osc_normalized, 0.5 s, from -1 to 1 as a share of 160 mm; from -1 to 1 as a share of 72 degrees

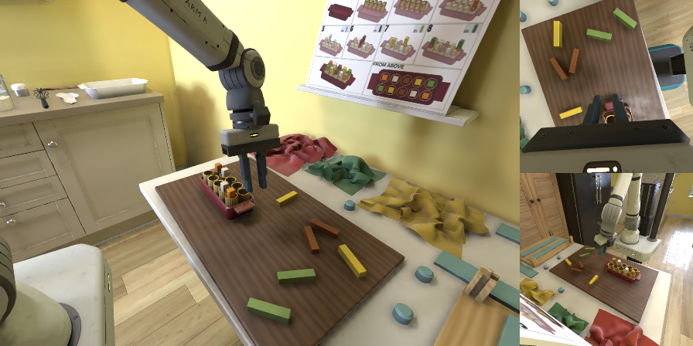R 491 59 126, -2 -27 -96, -100 9 -1, 21. Camera 285 -315 404, 43 75 -51, 87 -49 1

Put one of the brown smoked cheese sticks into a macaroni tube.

[0.226, -0.517, -0.093, 0.487, -0.090, -0.127, 0.61]
